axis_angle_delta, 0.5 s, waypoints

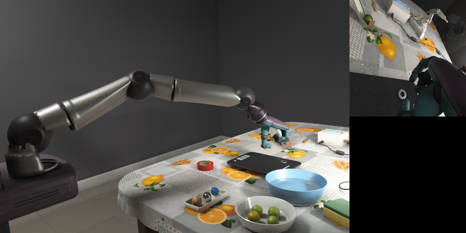R 785 -331 820, 9 -5 -100, 89 -44 10, 21, tips 17 22 106, 17 72 107, 6 43 74, -10 40 66, -21 39 60. Camera -173 -883 1151, 65 74 -18, 74 -67 -6

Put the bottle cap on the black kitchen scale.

position: -0.1 0.1 0.1; rotation: 0.06 0.89 0.46 0.1; gripper: 3.0; thumb: 0.1 -0.9 1.2; index: 0.1 1.2 1.4; middle: -0.1 0.4 2.0; ring: 0.0 0.0 0.0; little: 0.0 0.0 0.1
